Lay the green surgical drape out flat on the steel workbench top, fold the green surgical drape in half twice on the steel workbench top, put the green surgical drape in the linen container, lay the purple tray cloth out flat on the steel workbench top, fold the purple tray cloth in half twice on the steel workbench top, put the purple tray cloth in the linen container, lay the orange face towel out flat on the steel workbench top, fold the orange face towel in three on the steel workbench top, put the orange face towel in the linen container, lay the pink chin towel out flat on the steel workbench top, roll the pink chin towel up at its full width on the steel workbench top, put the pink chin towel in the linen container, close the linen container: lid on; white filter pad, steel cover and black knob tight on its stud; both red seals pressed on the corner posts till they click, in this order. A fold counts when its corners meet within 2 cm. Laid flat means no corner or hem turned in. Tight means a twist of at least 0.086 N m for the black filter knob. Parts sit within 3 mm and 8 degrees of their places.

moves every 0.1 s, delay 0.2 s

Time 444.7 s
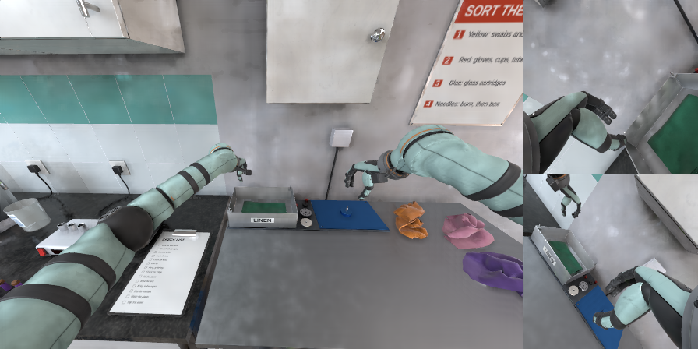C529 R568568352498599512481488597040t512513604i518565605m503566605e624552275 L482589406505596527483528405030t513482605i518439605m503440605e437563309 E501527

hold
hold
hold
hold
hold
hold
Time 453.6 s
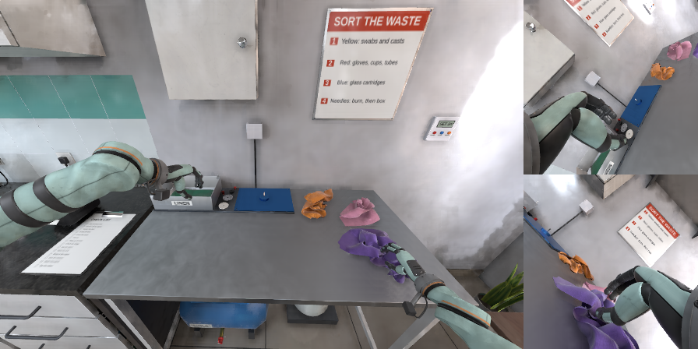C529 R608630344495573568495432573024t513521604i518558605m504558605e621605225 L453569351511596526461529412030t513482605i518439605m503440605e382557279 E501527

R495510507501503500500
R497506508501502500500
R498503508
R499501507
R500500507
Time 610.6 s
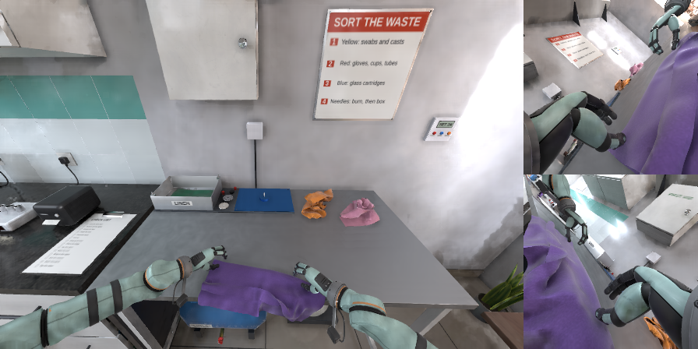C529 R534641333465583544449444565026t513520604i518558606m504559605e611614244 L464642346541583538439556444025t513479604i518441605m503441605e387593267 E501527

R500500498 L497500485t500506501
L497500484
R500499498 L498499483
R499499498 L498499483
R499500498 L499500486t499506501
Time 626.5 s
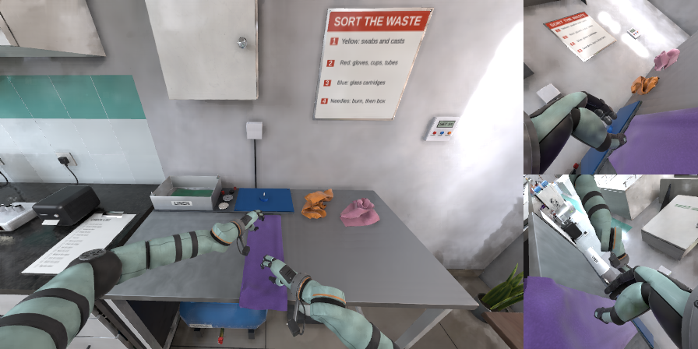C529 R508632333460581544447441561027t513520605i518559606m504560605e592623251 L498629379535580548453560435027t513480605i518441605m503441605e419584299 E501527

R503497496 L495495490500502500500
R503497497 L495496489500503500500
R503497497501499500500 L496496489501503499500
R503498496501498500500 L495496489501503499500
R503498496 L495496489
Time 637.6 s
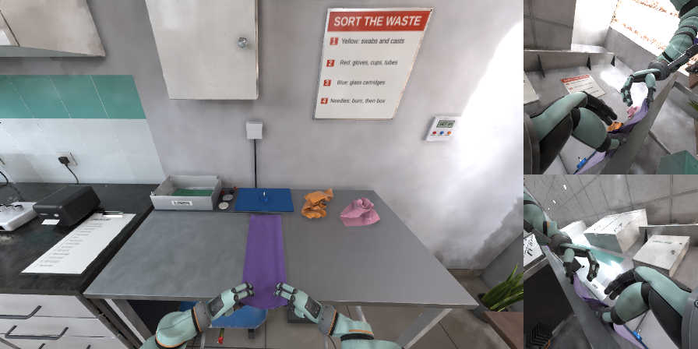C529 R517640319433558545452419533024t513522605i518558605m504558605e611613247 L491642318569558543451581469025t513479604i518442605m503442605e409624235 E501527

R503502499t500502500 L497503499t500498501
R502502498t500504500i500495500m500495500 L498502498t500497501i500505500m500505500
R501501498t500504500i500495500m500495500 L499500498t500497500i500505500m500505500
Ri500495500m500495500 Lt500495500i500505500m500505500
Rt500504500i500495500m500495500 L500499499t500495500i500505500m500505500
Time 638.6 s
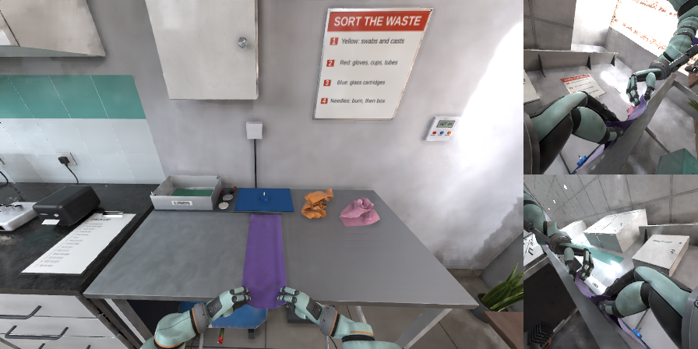C529 R518642318433558545452419533000t513532605i518545606m504544606e611613247 L490644318569558543451581469000t513469605i518456606m503456606e409625234 E501527

Ri499496498m500497499 Lt500493499i500504499m500504499
Rt501513496i498491497m500496498 Lt501488496i499508497m500504497
Rt502521492i497486494m500493496 Lt501482493i498512495m501506496
Rt503524490i498484493m501492496 Lt502477490i498516493m501508495
Lt502478491
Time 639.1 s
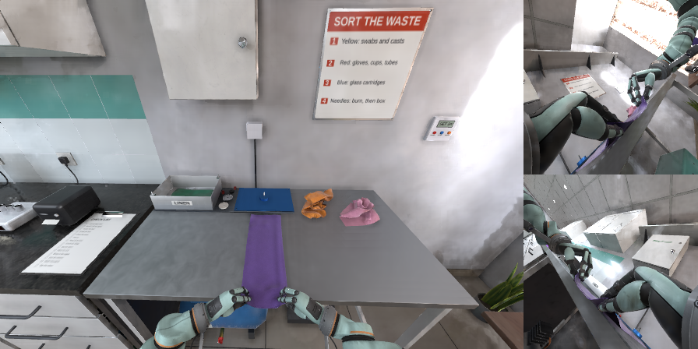C529 R518642318433558545452419533000t512532606i518543606m503542606e611613247 L490644318569558543451581469000t513468606i518457606m503458606e409625234 E501527

hold
hold
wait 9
R500494497499500498500 L499494498499500502500
R500489495498500497500 L499489496498500504500
R499482493496500495500 L499482493497500506500
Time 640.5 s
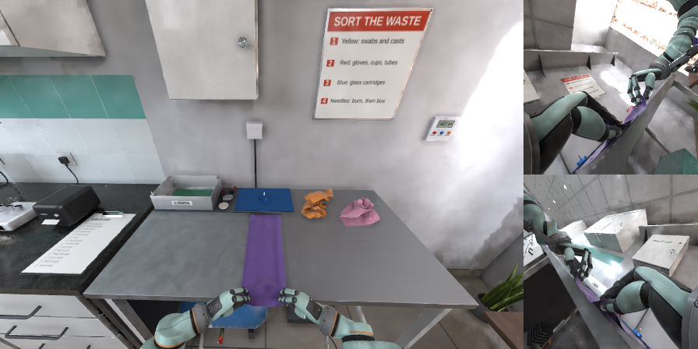C529 R518642318433558545452419533000t511533606i518541605m505542606e611613247 L490644318569558543451581469000t512468605i516457606m503459605e409625234 E501527

R499476492495500493500 L500476491496500507500
R499472492494500492500 L501471491495500508500
R499471493494501491500 L501469492494500508500
R499469494493502490500 L498469494493498509500
R499467494493503490500 L498468494493497511500
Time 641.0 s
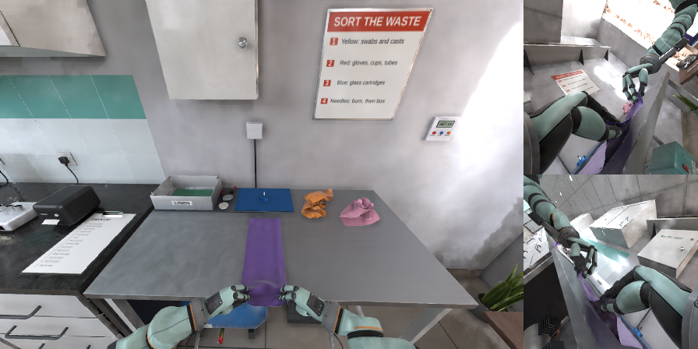C529 R518633315440569540444427540000t511533606i518541605m505542606e616609246 L490634314562568539442573464000t512468605i516457606m503459605e390608251 E501527

R499466494493503490500 L499467494493497512500
R500467493493503490500 L500468494493497511500
R500474495494503492500 L500474495494498509500
R500482497496502494500m499491495 L500481496496499506500
R500485498497501495500 L499485498497499505500
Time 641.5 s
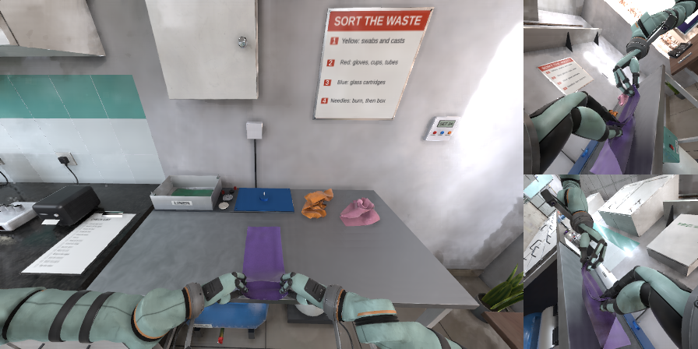C529 R517616312456584533434445552000t510533606i518542605m505543607e617605252 L489617311546583532432556452000t512468605i516457606m503459605e384572278 E501527

R500486499497501496500 L503485498497498504500e501504500
R501486499497501496500 L503485498497498504500e497549480
R500486498498501496500 L503485497498500504500e506590463
R499487498498501496500 L501486498499500503500e528608456
R500488498498501497500 L496488500499498502500e551604453
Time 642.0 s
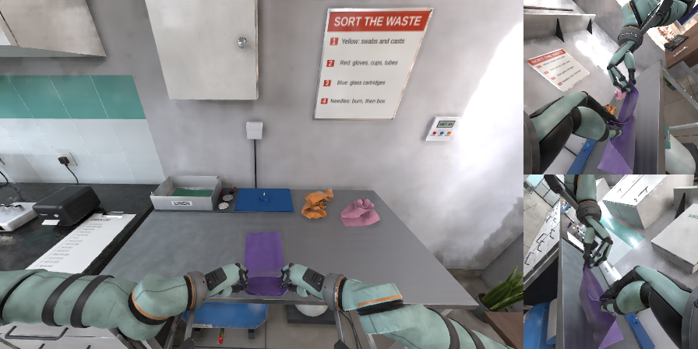C529 R517608311464589528431455557000t510533605i518542605m502542606e616601261 L490609309536589527429545446000t512468605i516457606m503459605e385573278 E501527

R501493499499501498500 L494494500499498501500e552576460
hold
hold
hold
hold
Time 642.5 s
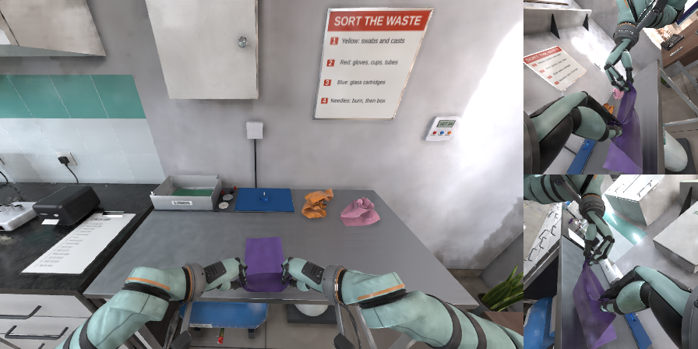C529 R517604310469591526431459559000t510533605i518542605m502542606e615598267 L490605309533591524427541445000t512468605i516457606m503459605e403615260 E501527

R500499506498501499500 L498498507498498501500
R499498514495502497500 L499498514496497503500
R498498524492503496500 L499497522493496504500e506489525
R498498532490504495500 L499497529490495505500
R498498534489505494500 L499498531489494506500
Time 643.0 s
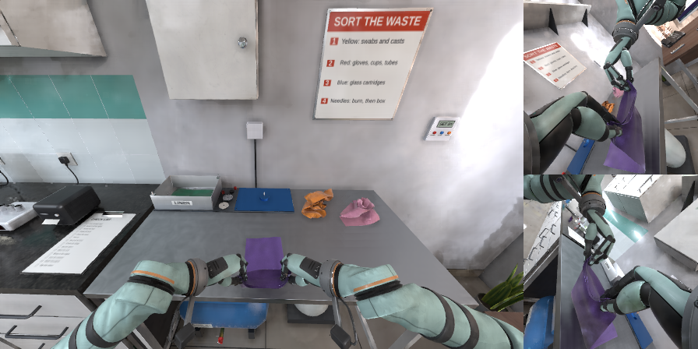C529 R517604314471593523431462562000t510533605i518542605m502542606e614596271 L490605312530593522427538443000t512468605i516457606m503459605e404613264 E501527

R498498532489506494500 L498498530489493506500
R500498528490507495500 L498497527490492505500
R501499524490508497500 L499498524490491504500
R501501522490510499500 L500501522490490502500
R502504521490511499500 L499504521490488500500e511495511
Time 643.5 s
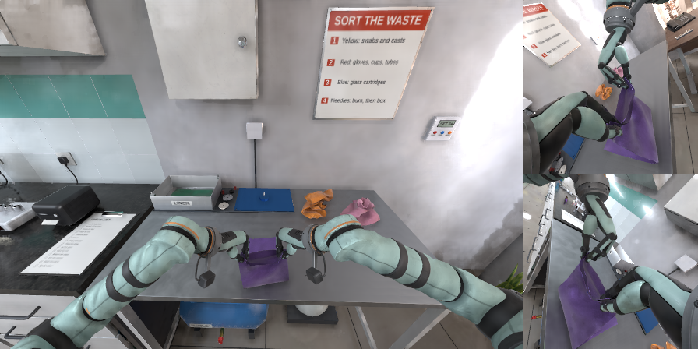C529 R516604331481598504436485575000t510533605i518542605m502542606e605585286 L489605327518598504432516429000t512468605i516457606m503459605e409601282 E501527

R502508520490512500500 L499507521490487500500
R502510519491512500500e488503507 L499508520491487500500
R502509518491512500500 L499509518491487499500
R502509517492512501500 L498510517491487499500
R502510515493513502500 L498509516493486498500
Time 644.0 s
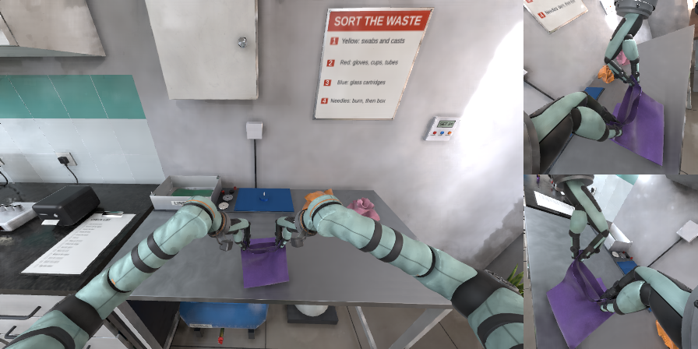C529 R516608341481598490451499587000t510533605i518542605m502542606e600584291 L490608337518598490446501416000t512468605i516457606m503459605e413599287 E501527

R502510514494514503500 L498509515494486497500
R502510514495514504500 L498510515494486496500
R502511513495514504500 L499510514495485496500
R502511512495514503500 L499510513495485496500
R501512511495513503500 L498511513494485496500
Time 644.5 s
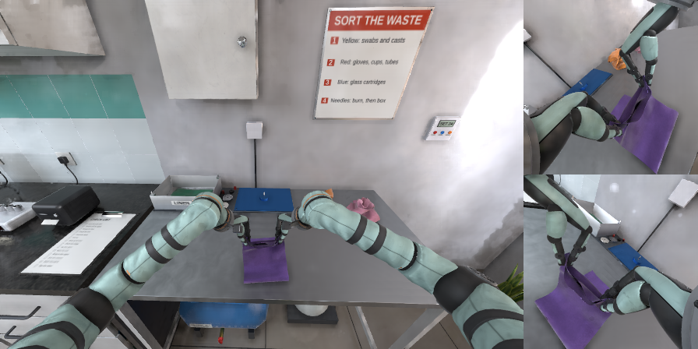C529 R517614350472594482475511596000t510533605i518542605m502542606e595586293 L489614346527594480470489405000t512468605i516457606m503459605e418600289 E501527

R501512511495513504500 L498512512494486497500
R501512510495513504500 L499511510495487497500
R501509506496510503500 L500508507497489497500
R501505503497507501500 L500505503498493498500
R500501501499504500500 L500502501
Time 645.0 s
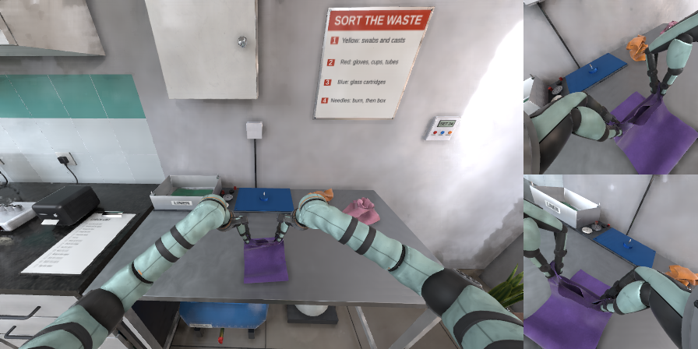C529 R518621355461590480498521598000t510533605i518542605m502542606e592589293 L489621352539590479494480402000t512468605i516457606m503460605e421601289 E501527

L500499500500499500500m501506497
L500498499
hold
hold
hold
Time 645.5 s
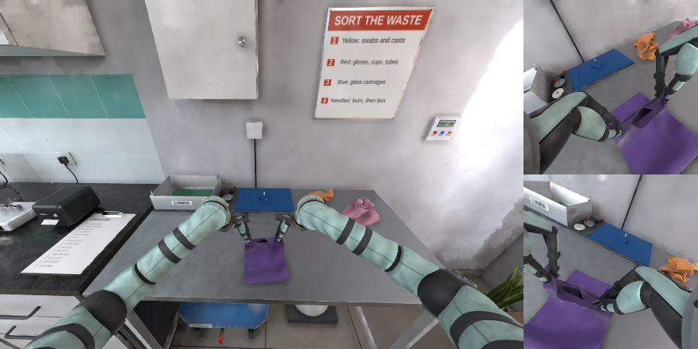C529 R518622356459589481503523597000t510533605i518542605m502542606e591589293 L490622353541589479498478402000t513468605i516457606m504459605e422602289 E501527

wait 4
R500500500500502501500 L499500500499497499500
R501502501499505502500 L499502501499494498500
R501505504499509503500 L499505503499491497500
R501508506499512504500 L499508506499489497500
R501510508499514504500 L499510508499487496500
R502511509499514504500 L500511508499486496500
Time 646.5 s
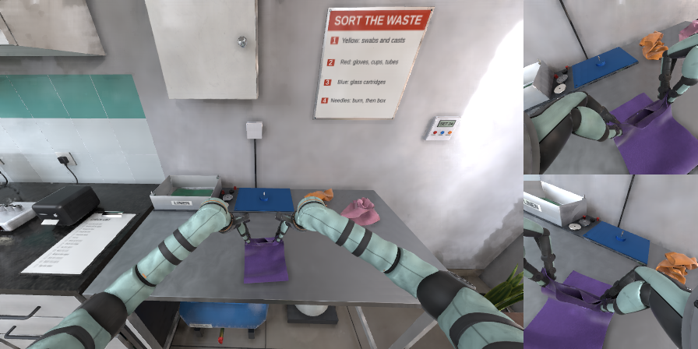C529 R518624358455588483510524597000t510533605i518542605m502542606e590590293 L489623354545588482506477403000t513468605i516457606m504459606e422603288 E501527

R501511509499514505500 L500512509498486496500
R501511509499513505500 L499512510498487496500
R501513510499513504500 L500512511499487496500
R501514511499514503500 L500513512499486496500
R501514513499514503500 L500514512499486497500
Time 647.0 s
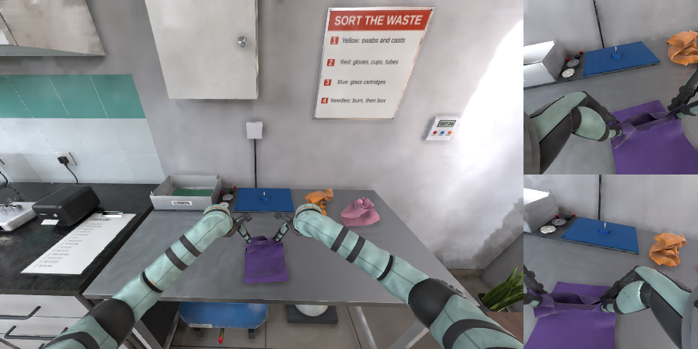C529 R518632364444583494534529590000t510533605i518542605m502542606e586595291 L489631361556583492530472409000t513468605i516457606m504459606e427607286 E501527

R501514513499512502500 L500514513499488498500
R500511511499509501500 L500511511499491499500
R500507507499507501500 L500506507500493499500
R500503503 L500502502
L500500499500499500500
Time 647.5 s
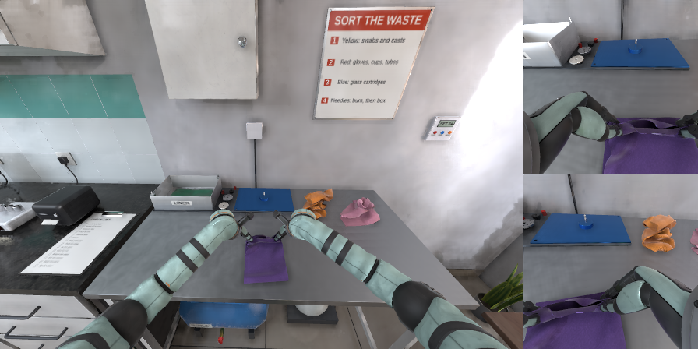C529 R519639370440580504550533580000t510533605i518542605m502541606e580597292 L490638368560580502546468417000t513468605i516457606m504460606e432608287 E501527

R500498498
L500498499
hold
R500498499 L500498499
R500495497501497499500 L500495496501503501500
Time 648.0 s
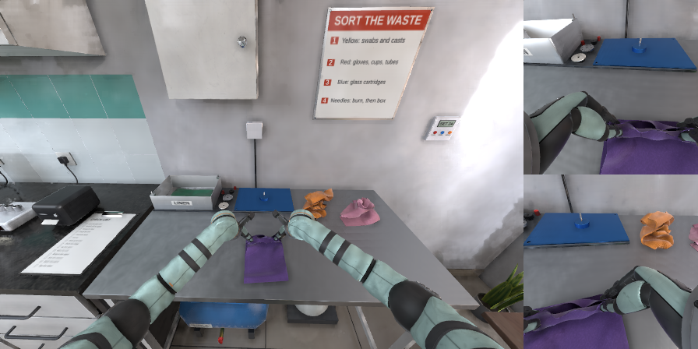C529 R519640371440580506552534578000t510533605i518542605m502541606e579598292 L490639369560580504549467419000t513468605i516457606m504460606e433608287 E501527

R500492494501494498500 L500492493501506502500
R499488489501490496500 L500488489501510503500
R499484485501487495500 L500484484501513504500
R499481483501486495500 L500482482501514505500
R499481482501486495500 L500481481501515505500
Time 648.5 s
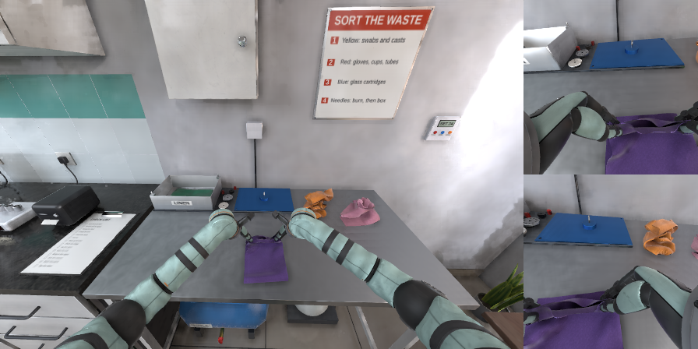C529 R518637368443582500544530584000t510533605i518542605m502541606e581597292 L490636365557582498540470413000t513468605i516457606m504460606e431608287 E501527

R499480481501485496500 L501480480501515505500
R499479480501485496500 L501480479502514505500
R499478479502487495500 L500478478503513505500
R499477477502489495500 L501477477503512505500
R498475474503489495500 L501476475503511505500
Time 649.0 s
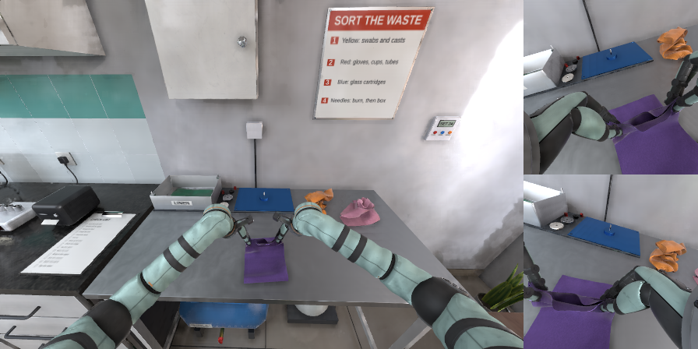C529 R518627358453587489523524594000t510533605i518542605m502541606e589593291 L489626354547588488518477405000t513468605i516457606m504460606e425606286 E501527

R498475473504489495500 L501476473503510505500
R499477472503490495500 L501477472503510505500
R499479471502491495500 L501478470503509504500
R499481470 L500481469502505502500
R500484470 L500484470
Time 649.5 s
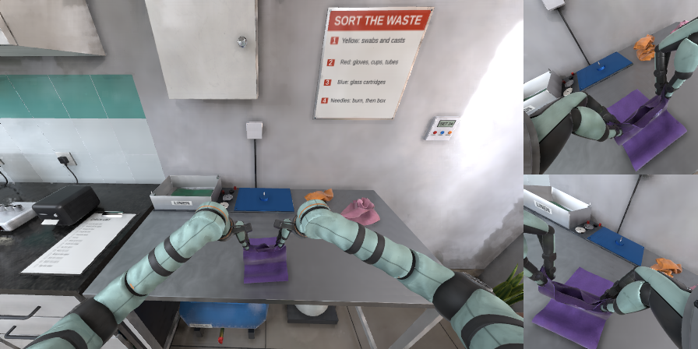C529 R518614344464592487506516599000t510533605i518542605m502541606e595588291 L490614340536592486501484401000t513468605i516457606m504460606e419603287 E501527

R500488476 L500488477e496498499
R500493484 L500492484e499499499
R500496492 L500496492
hold
hold
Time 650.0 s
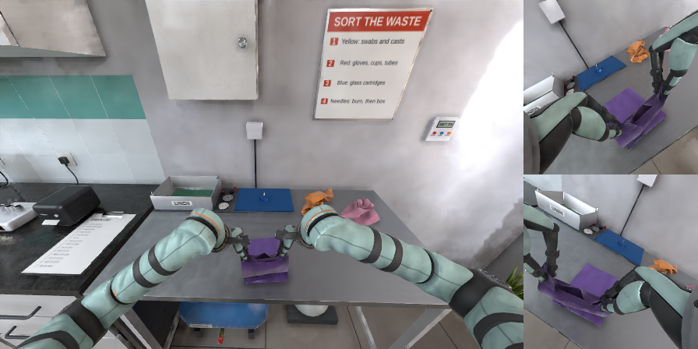C529 R518609333466593486503516599000t510533605i518542605m502541606e600584291 L490608329534593486499486401000t513468605i516457606m504460606e415602286 E501527

hold
hold
R500500503 L500500503
R500503509 L500502509
R500506516 L500505516
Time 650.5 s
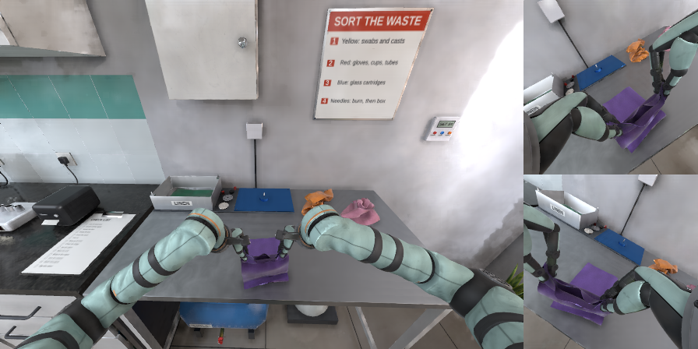C529 R518609333466593486503516599000t510533605i518542605m502541606e600584291 L490609329534593486499485401000t513468605i516457606m504460606e416602286 E501527

R500509521 L500509521
R501511523500501501500 L500511522500499500500
R501512523500503502500 L500512522499497499500
R500513522499506503500 L500514521498494497500
R501516521498509504500 L499516521497492496500
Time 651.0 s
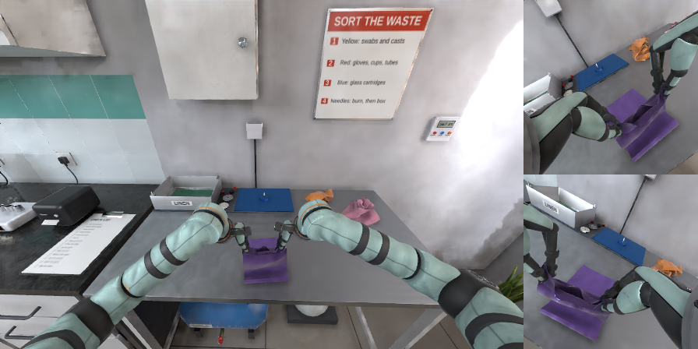C529 R518614343465592485504517598000t510533605i518542605m502541606e597586291 L490614339535593485500484401000t513468605i516457606m504460606e418603287 E501527

R501518519497510504500 L499518520497490495500
R501518518497510505500 L499519518497489495500
R501517517497511505500 L499518516497489495500
R500516515498512505500 L499515515497488495500
R500513512499513505500 L499513512498487495500
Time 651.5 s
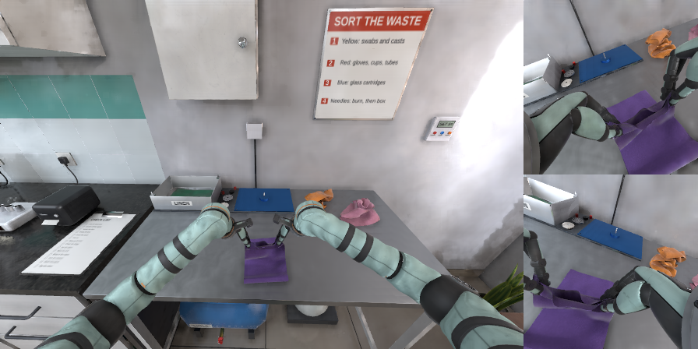C529 R518624355455588486519524595000t510533605i518542605m502541606e592591292 L490624351545588485514477404000t513468605i516457606m504460606e422605286 E501527

R501511510499514505500 L500512510499486495500
R501511509499515505500 L500511509500485495500
R501510509500515505500 L499511509499485496500
R501510510500514504500 L499511510499486496500
R500512511499513504500 L499511512499486495500
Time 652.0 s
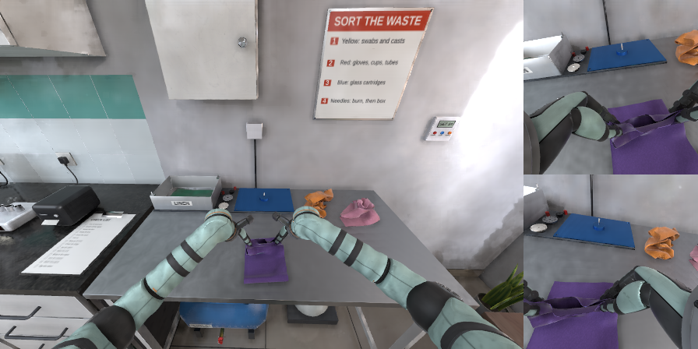C529 R518633362444583498542531585000t510533605i518542605m502541606e586597291 L490632359556583496538470412000t513468605i516457606m504460606e428609285 E501527

R500513514497511504500 L500512514497489495500
R500513516495507504500 L499513516495493497500
R501510514495504503500 L500510514495496498500
R501506510497502502500 L500506510496498498500
R500502504499501501500 L500502505
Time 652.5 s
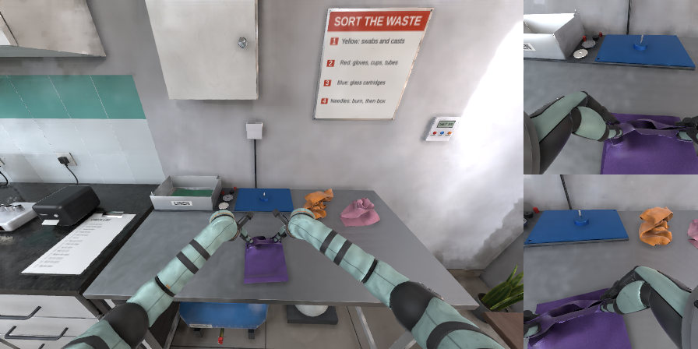C529 R518640370438579503553539575000t510533605i518542605m502541606e580598292 L490639366562578501550462422000t513468605i516457606m504460606e433609286 E501527

R500499500
hold
hold
R500499500m502493496 L500500500
R500501501t504518493i499489495m501495496 L500501501t501483493i500511495m500504497
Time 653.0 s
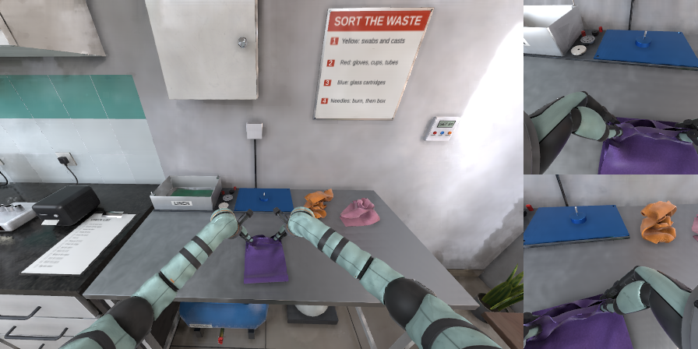C529 R518641372437578502553541574000t510533605i518542605m502541606e577597293 L490640368563578500550459424000t513468605i516457606m504460606e434607288 E501527

R501500501t503506497i500500499m501502498 L499500501t500495497i501500499m499496499
R502498501t502503499i499501500m500501499 L497498501t500497499i501499500m499496500
R505496501t502495499i497509500m501507499 L495497502t500504499i502491500m500490500
R507495502t503488500i498514500m501513500 L493496502t500511500i501487499m500486500
R510495502t503485499i497518498m501516499 L490494502t500513500i501486499
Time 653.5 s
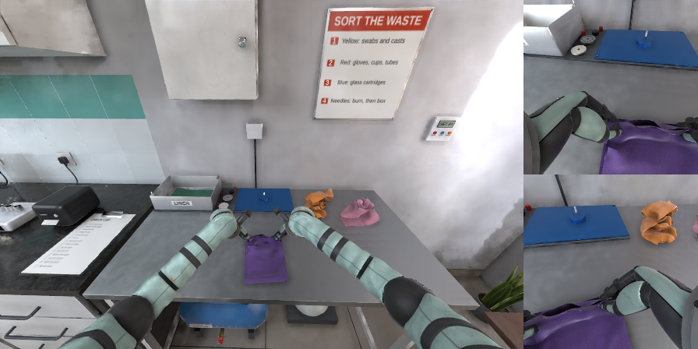C529 R519642373437578502553541574000t511534605i519544606m503544605e577597293 L489641369563578500550459424000t513467605i517455606m503456605e434607288 E501527

R513493501t501490500i499511500m500509500 L487493503t500508500i500493499
R514491500t499496500i500503500m499503500 L487491502i500498500
R513489499i501498501m499499501 L487489499
R513485497t499501500 L487485497
R513481495 L487482496
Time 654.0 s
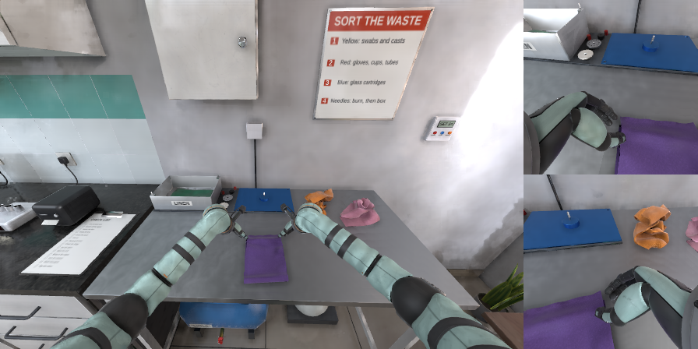C529 R525639374437578502553541574025t513521604i517558605m504558605e580596293 L483638371563578500550459424023t513478604i518443605m503443605e431606289 E501527

R511483495m500499500 L490483495
R507488496 L493487496
R503493498 L497493498
L499497499
R500498499
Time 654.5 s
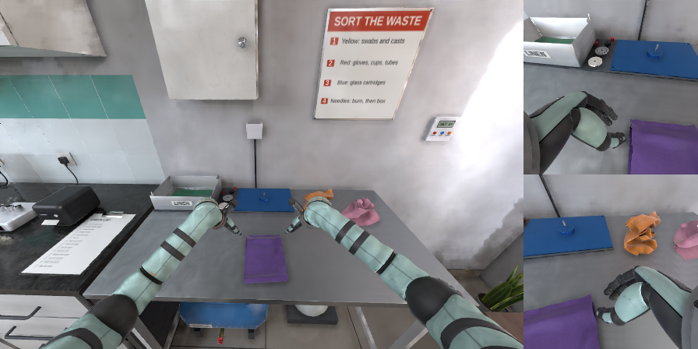C529 R531631373437578502553541574023t513521604i518557605m503557605e587594292 L477630370563578500550459424023t513478604i518443605m503443605e426605288 E501527

hold
Ri500501500m500501500
R500498498500500499500 L497497497501502501500
R499498498500501498500t500498500i500503500m500503500 L494495496503505503500
R497497498500501497500i500502500 L490494495505508504500
R496496497499501495500t500497500i500502500 L487493493507511505500t500501500
